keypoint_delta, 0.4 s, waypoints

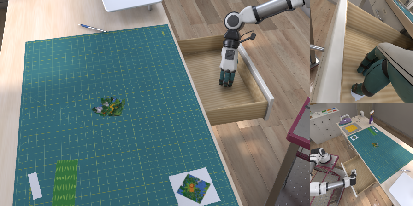R 285 1035 1149, -1 100 0, -23 0 -97, 29, tips 17 23 125, 21 67 125, 4 68 125, -12 68 122. Camera 1832, -1 71 70, 100 2 0

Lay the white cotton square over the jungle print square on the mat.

R520505472489500479511500514t503508499i500500500m500500500r500500500
